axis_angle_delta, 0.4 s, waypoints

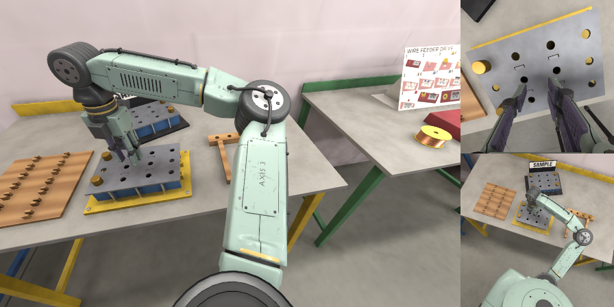R 604 304 958, 0 0 -100, -7 -100 0, 36. Base. Camera 239 2 1321, 73 2 -68, 3 -100 0

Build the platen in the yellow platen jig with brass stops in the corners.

position: 8.6 -12.1 -0.3; rotation: -0.99 0.04 -0.16 0.2
